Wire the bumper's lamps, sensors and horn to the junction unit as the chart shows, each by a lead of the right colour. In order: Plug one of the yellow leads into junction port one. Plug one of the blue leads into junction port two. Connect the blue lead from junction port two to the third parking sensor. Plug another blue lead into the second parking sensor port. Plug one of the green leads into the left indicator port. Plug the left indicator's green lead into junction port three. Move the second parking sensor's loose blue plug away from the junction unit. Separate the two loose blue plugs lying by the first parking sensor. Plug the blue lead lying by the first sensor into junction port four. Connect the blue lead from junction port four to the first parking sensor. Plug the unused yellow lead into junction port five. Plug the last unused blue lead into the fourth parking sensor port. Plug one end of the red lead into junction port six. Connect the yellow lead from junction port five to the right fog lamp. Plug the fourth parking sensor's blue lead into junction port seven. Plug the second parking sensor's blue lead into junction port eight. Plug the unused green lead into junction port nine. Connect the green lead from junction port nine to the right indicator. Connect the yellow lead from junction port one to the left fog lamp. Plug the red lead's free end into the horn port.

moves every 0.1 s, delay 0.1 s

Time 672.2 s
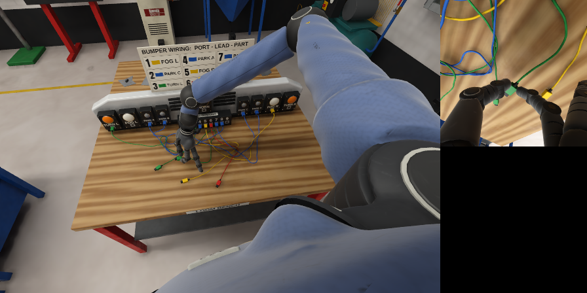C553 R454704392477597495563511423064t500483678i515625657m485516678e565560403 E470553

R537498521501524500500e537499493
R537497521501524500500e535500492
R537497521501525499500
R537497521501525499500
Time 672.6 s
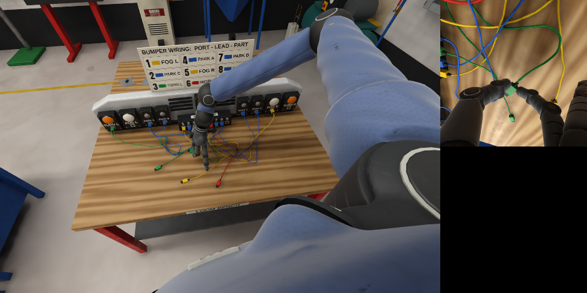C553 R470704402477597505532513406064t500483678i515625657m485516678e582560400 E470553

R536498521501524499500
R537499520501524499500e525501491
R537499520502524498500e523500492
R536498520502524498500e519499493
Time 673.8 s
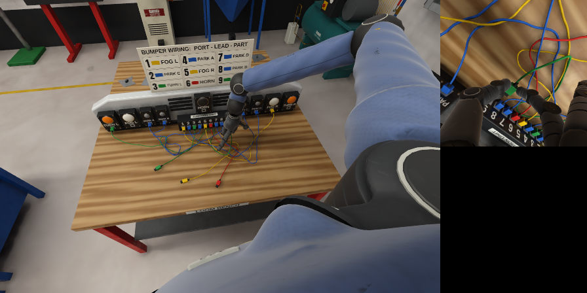C553 R516704431498597523434516426064t500483678i515625657m485516678e608560390 E470553

R501512524501504499500e484504507
R497510521e485506506
R498505511
R499501502
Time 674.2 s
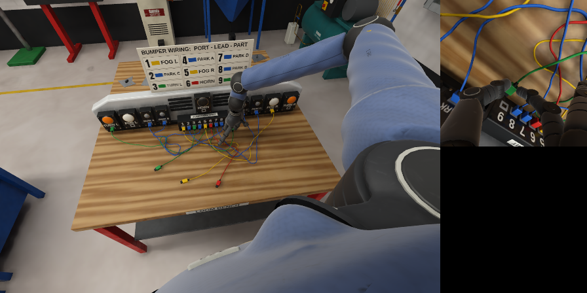C553 R519709441501597523428517432064t500483678i515625657m485516678e603562392 E470553

R500498498
hold
hold
R493498502501500500500
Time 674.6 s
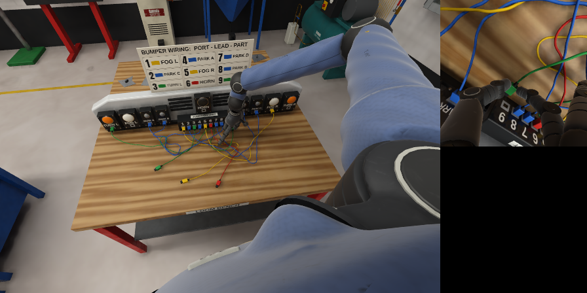C553 R519710443501597523428517432064t500483678i515625657m485516678e603562392 E470553

R488498505502500499500
R485498507502500498500
R486498507502500498500
R490497507502500499500
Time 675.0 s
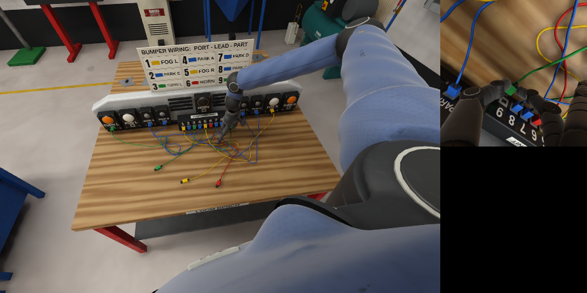C553 R515710445502597525429519433064t500483678i515625657m485516678e598563394 E470553

R496497506
R499498503
hold
R499498499
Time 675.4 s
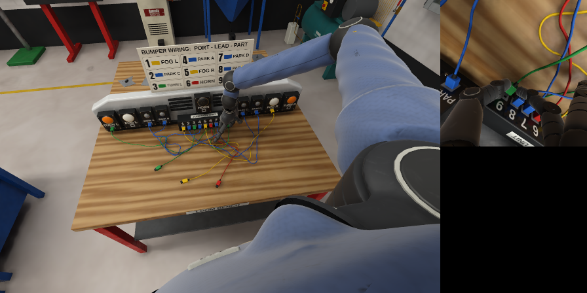C553 R512709448503596526429521433064t500483678i515625657m485516678e596563395 E470553

hold
hold
hold
R500498499501500500500
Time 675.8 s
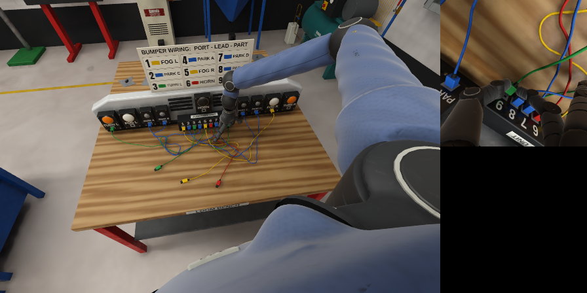C553 R512709448503596526429521433064t500483678i515625657m485516678e595563395 E470553

R500499501502500500500
R500499505501498500500
R499499509501497500500
R499498507
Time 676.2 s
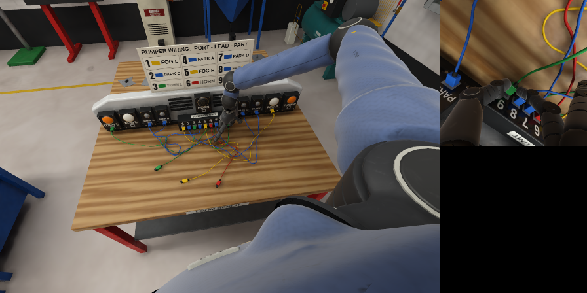C553 R512710450502596528430521432064t500484678i515625657m485516678e595564395 E470553

R499498503500499500500
hold
hold
R499498500
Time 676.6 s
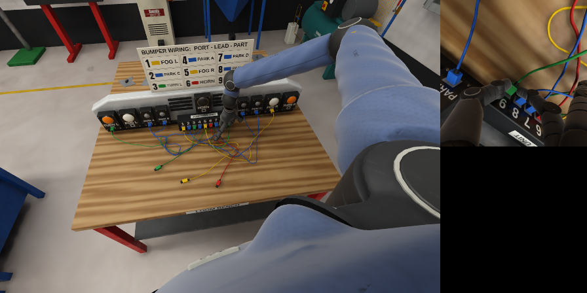C553 R512710451502596528431521431064t500484677i515625657m485516678e595564395 E470553

R499498499
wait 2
Rt500489499m500504500
Rt500492497m500505500
Rt500492497m500507500
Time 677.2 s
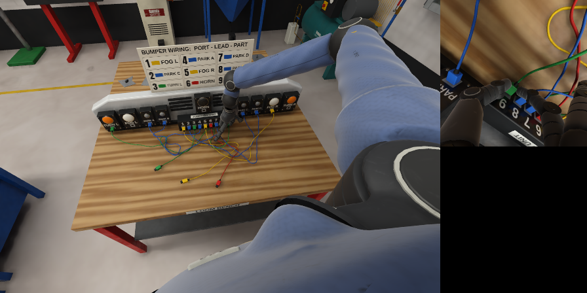C553 R512710451502596528431521431065t500483677i515625657m485516678e595564395 E470553

Rt500491499m500507501
Rt500494502
Rt500497502m500503502
Rt500501502m500500502
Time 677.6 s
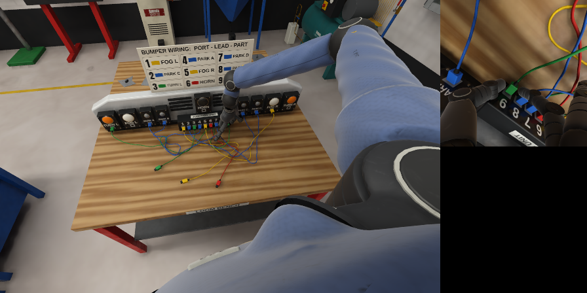C553 R512710451502596528431522431079t500471675i515625657m485521678e595564395 E470553

Rm500497502
Rm500495501
Rm500493500
Rm500493498
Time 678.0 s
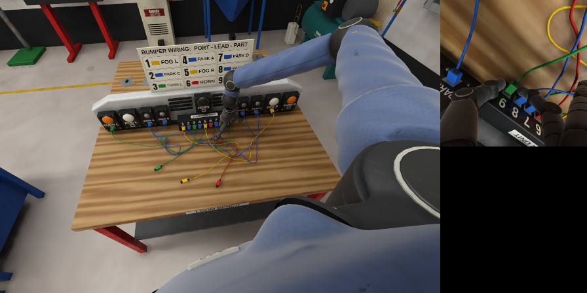C553 R512709451502596528431521431077t500472677i515625657m485519680e595564395 E470553

Rm500495497
Rm500502498
R500495496m500507499
R501493492m500507499
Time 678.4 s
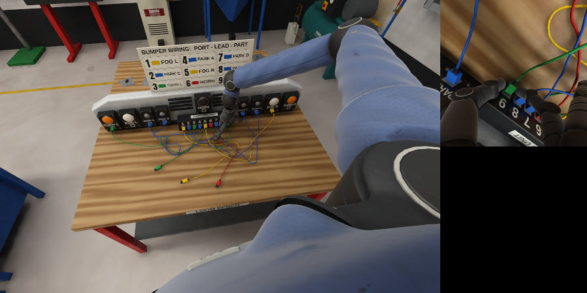C553 R512710451502596528431522431076t500472677i515625657m485516678e595564395 E470553

R501497490499499501500m500508500
R502503490497497502500m500501501e505501498
R503507491496496503500t500501500m500498501e504502498
R502507494496496503500
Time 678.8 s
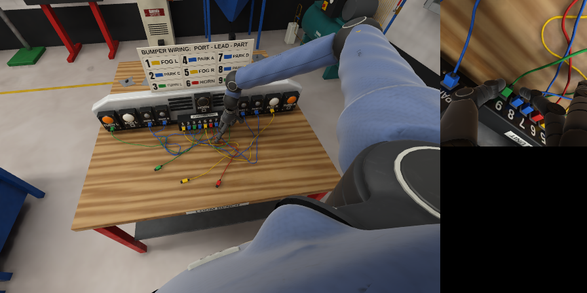C553 R513710447499597525433518429079t500472677i515625657m485522678e598563394 E470553

R502505496497497502500t500501499m500497500
Rt500501499
hold
hold
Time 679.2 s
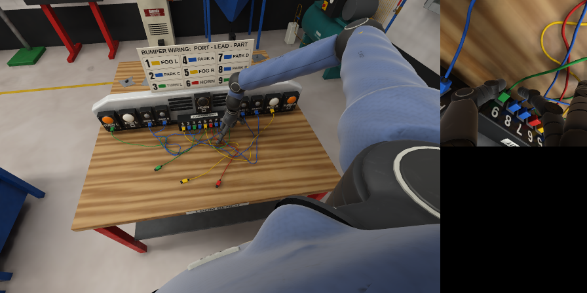C553 R513712446496598522435514426076t500474676i515625657m485519678e599564393 E470553

Rt500511500m500492500
Rt500511501
Rt500512500m500493500
hold
hold
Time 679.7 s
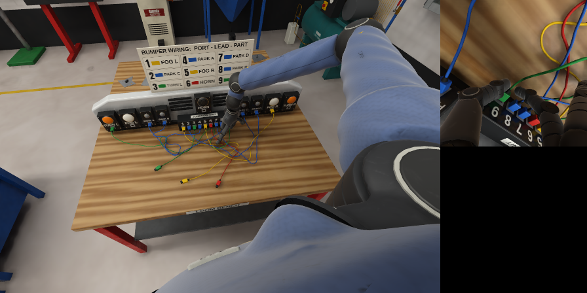C553 R513712446496598522435514426062t500484677i515625657m485512678e599564393 E470553

R499498498
Rt500501500
hold
hold
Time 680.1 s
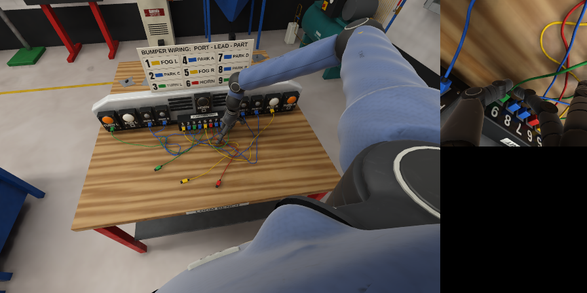C553 R513712446496598522435514426058t500487677i515625657m485511678e599564393 E470553

hold
R500497500i500501499
R500497501
R499497502
R497498502
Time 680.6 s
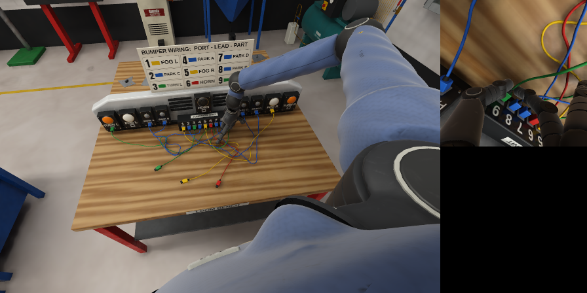C553 R513712447496598522435514426057t500488677i515625657m485511678e599563393 E470553

R496498507
R496498511
R497497510t500498501m500499499
Rt500494502m500496498
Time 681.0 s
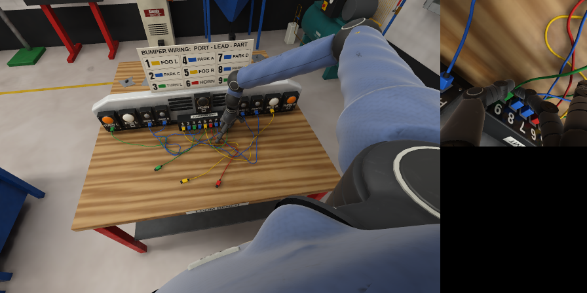C553 R512712450497598521435514426055t500491675i515625657m485513679e597564395 E470553

Rt500491503m500494498
Rt500488504m500492497
Rt500486504m500491497
R497497502t500485505i500502497m500491497
